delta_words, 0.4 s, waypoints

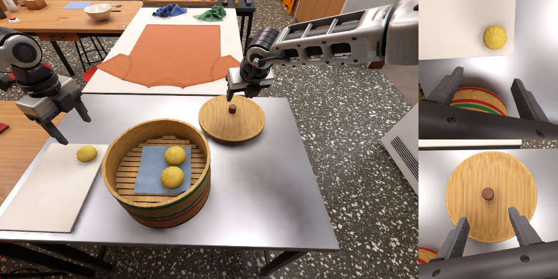R 95 383 495, -9 90 43, 98 -1 22, 60. L -349 381 356, 1 100 -1, 32 1 95, 73. Base. Head 2 50. Camera 1323, 0 77 64, 100 0 0

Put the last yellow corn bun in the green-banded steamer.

R right 0 L left 39 down 82 away 16 ccw 5 B500500500
